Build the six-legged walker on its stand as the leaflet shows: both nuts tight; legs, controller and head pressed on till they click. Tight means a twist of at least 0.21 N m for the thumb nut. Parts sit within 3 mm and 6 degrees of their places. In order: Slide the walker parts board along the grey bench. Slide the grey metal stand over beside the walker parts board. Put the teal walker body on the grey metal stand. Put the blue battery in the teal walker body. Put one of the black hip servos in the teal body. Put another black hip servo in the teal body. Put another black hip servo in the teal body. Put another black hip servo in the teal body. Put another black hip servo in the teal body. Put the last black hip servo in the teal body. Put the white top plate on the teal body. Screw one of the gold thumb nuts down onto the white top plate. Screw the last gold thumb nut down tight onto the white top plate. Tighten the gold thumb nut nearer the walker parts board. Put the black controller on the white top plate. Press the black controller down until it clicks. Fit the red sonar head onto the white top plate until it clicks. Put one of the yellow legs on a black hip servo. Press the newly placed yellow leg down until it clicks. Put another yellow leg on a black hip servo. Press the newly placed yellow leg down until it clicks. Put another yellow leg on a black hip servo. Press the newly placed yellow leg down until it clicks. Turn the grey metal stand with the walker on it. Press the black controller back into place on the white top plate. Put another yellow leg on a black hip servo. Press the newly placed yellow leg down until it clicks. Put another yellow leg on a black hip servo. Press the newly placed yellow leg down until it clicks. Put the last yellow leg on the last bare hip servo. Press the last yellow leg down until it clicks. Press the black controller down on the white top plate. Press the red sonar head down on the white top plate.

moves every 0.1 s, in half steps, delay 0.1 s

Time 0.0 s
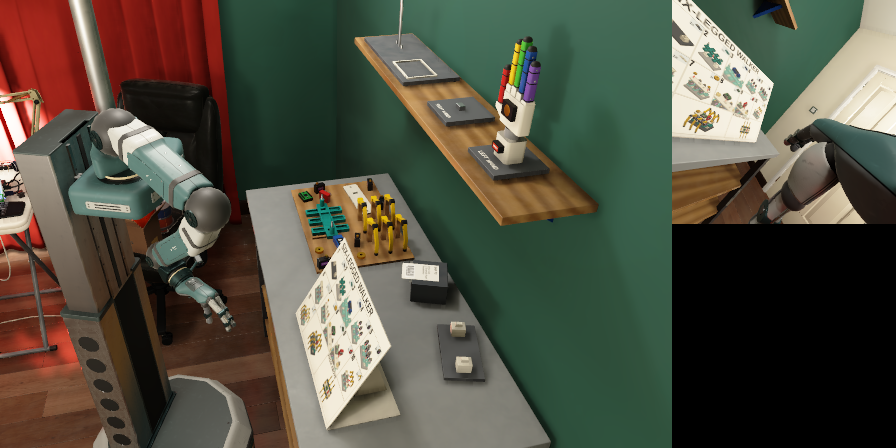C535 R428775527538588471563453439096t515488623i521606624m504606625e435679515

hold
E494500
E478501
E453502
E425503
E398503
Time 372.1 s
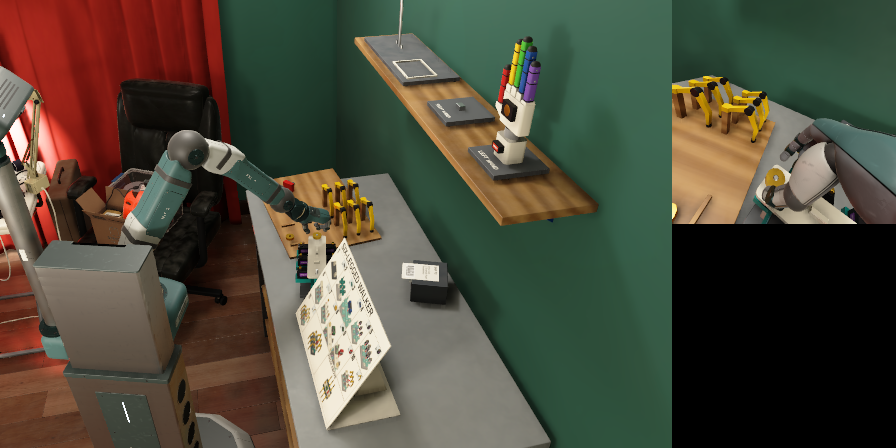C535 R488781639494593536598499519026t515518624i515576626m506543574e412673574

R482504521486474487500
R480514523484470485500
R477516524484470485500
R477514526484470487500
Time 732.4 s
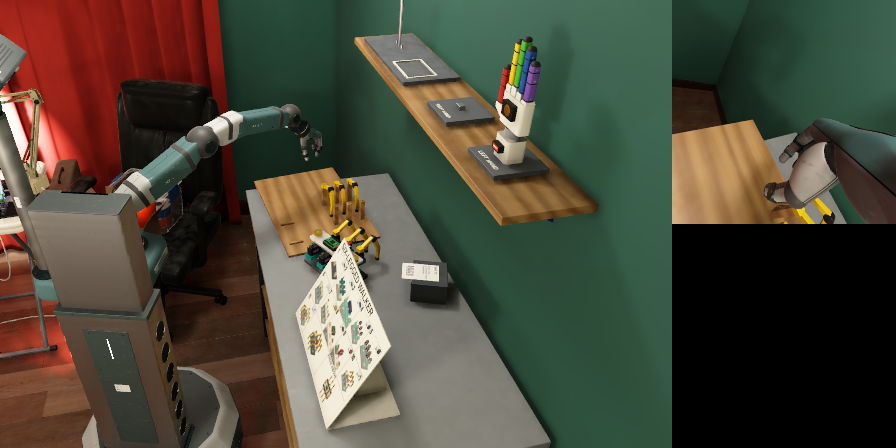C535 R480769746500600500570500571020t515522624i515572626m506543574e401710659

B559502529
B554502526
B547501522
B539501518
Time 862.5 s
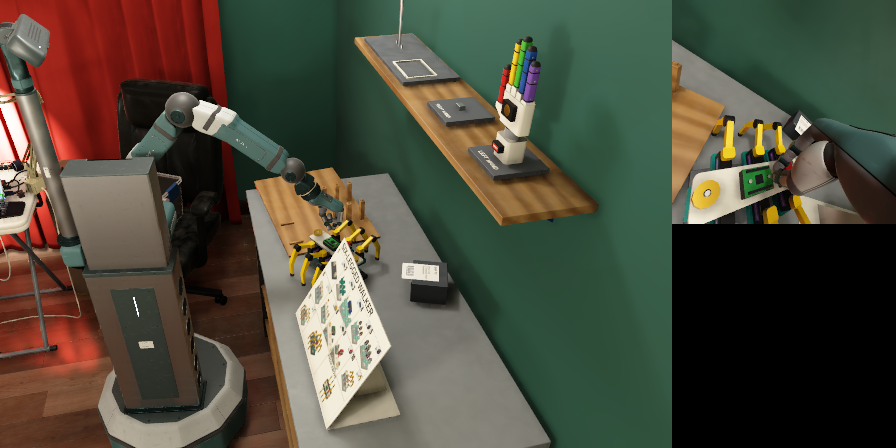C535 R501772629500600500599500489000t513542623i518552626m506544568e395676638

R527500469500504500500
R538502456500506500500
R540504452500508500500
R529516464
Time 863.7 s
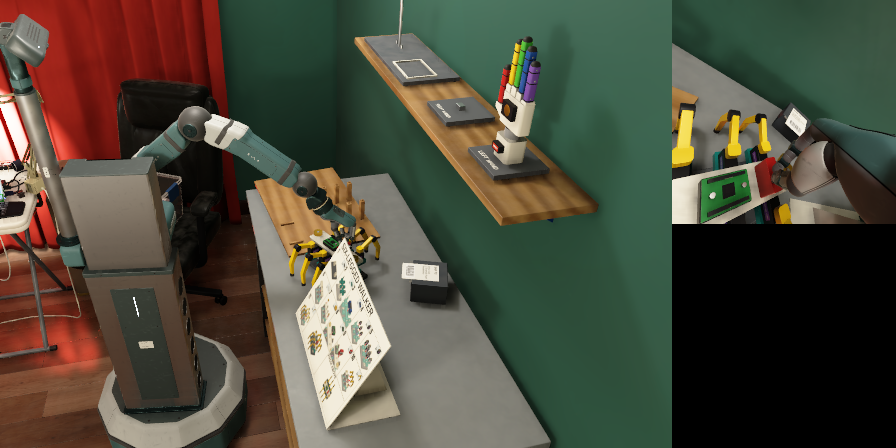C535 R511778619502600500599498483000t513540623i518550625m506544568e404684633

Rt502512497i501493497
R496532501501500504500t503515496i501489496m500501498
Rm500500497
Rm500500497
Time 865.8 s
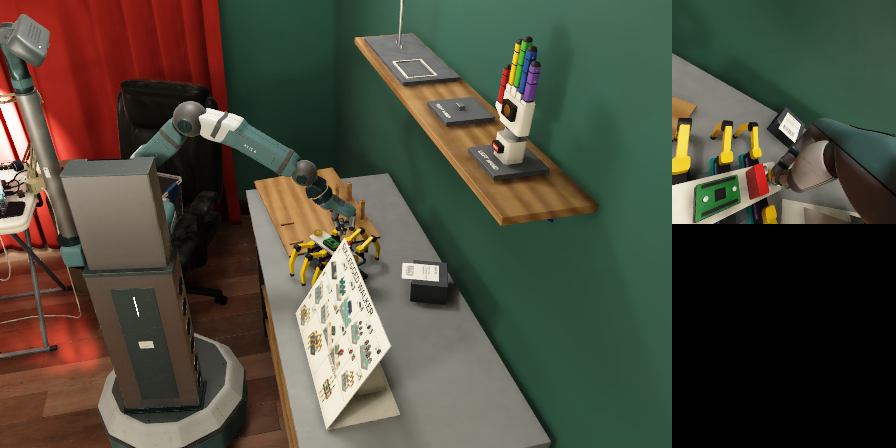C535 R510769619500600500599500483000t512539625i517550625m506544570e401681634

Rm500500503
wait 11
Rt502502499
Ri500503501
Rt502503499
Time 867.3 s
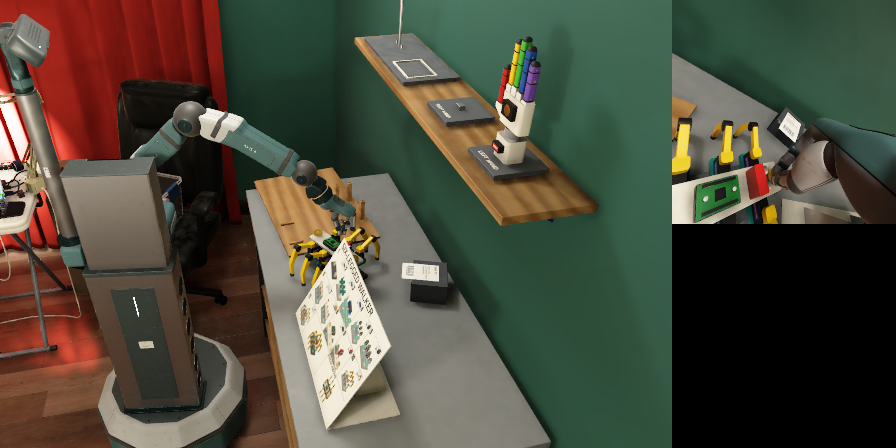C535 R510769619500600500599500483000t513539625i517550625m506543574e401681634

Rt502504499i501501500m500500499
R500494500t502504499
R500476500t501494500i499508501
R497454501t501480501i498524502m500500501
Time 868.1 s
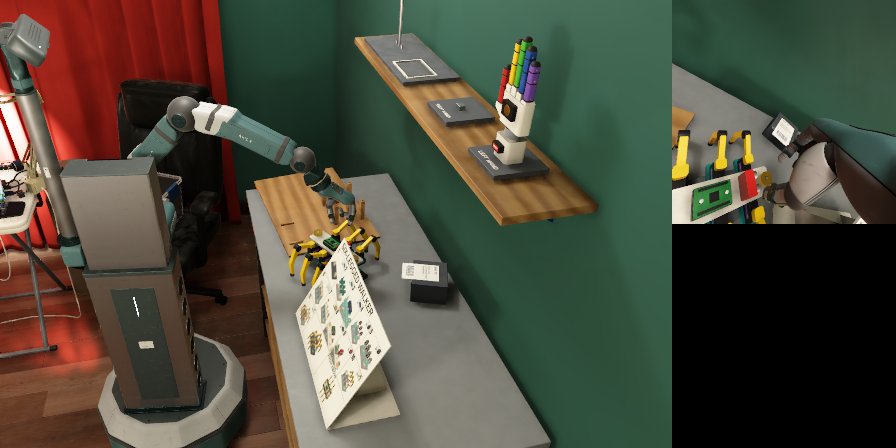C535 R508756619500600500599500483028t514516625i516575627m506544574e396677635

R422460511t500499500i499501499
R418472512
R420480513t500501500
R428484512i500499500
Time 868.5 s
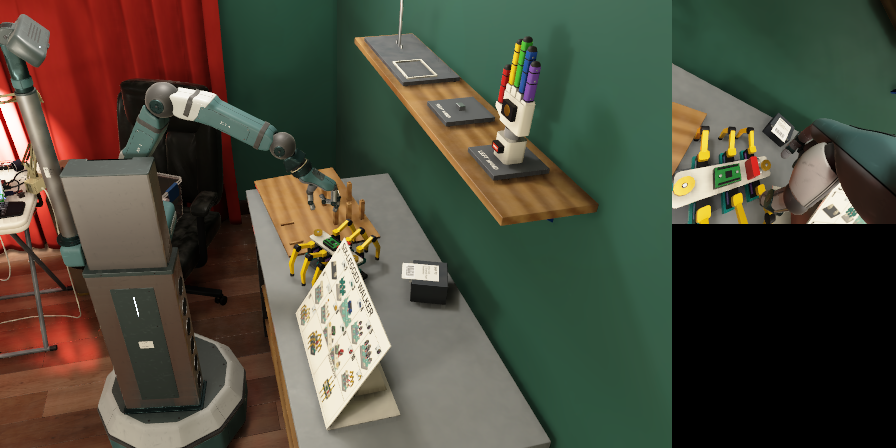C535 R493747621501600500599499483034t514513624i515580625m506544574e381667637

R444486508t501501500
R465492505
R482498502
hold
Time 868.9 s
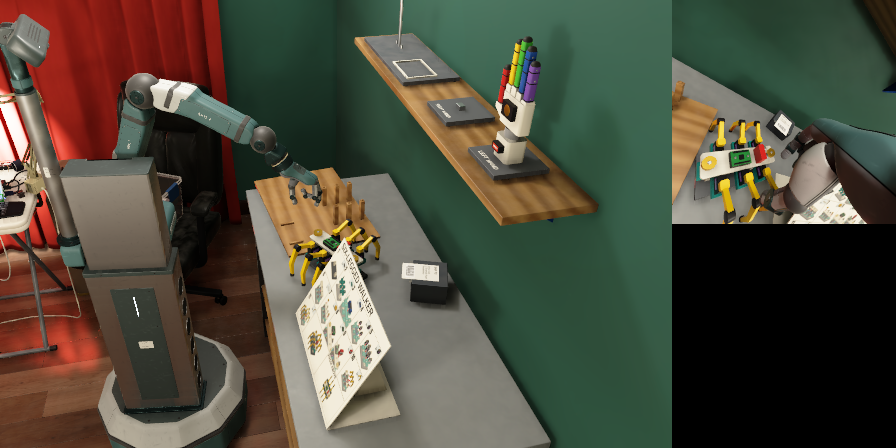C535 R481744623501600500598499483033t515514624i515579625m506544574e369662639

R500500500
hold
hold
hold
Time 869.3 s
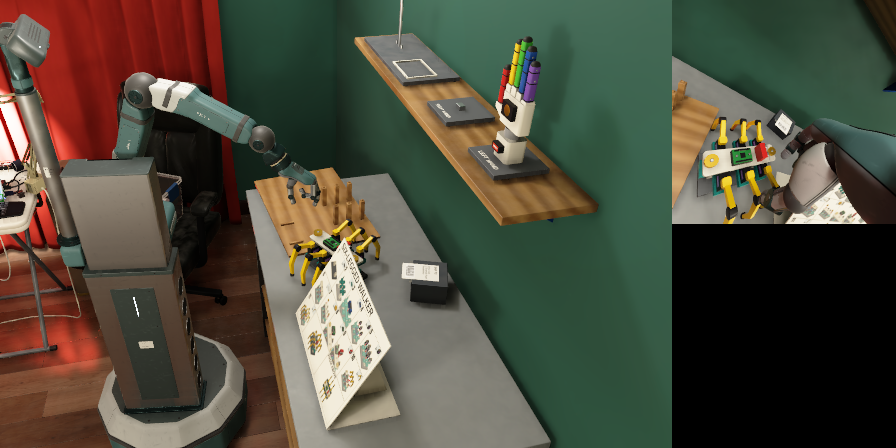C535 R480744623500600500599500483033t515514624i515579625m506544574e369662639

hold
hold
hold
hold
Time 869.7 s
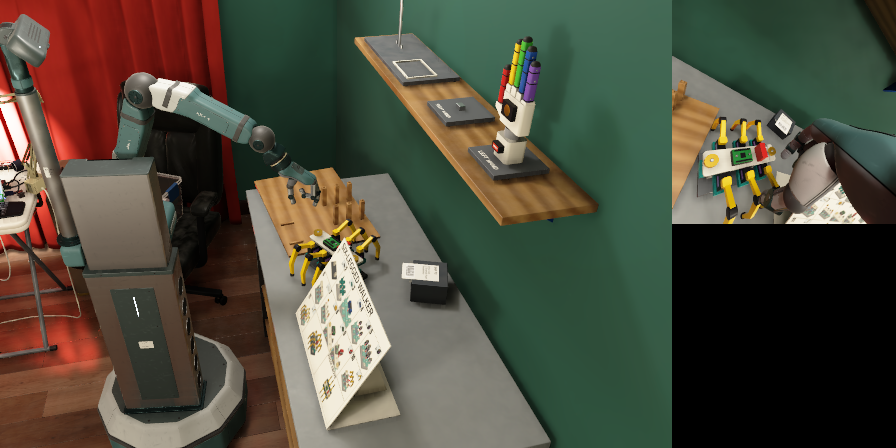C535 R480744623500600500599500483033t515514624i515579625m506544574e369662639

hold
hold
hold
hold
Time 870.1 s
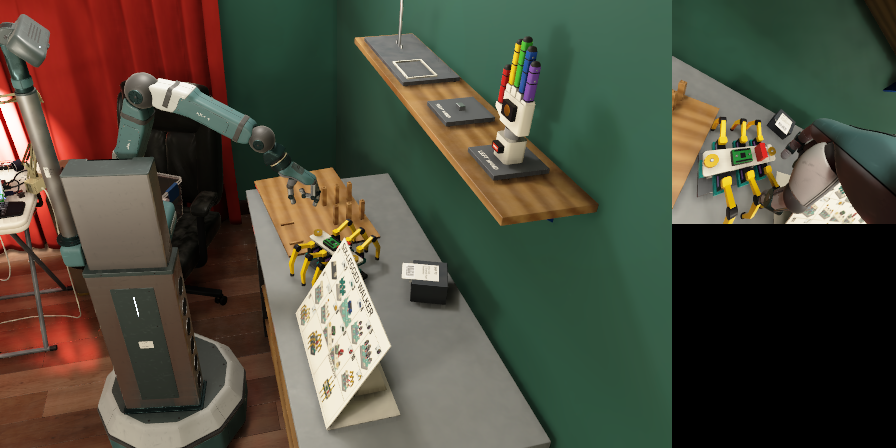C535 R480744623500600500599500483033t515514624i515579625m506544574e369662639

done
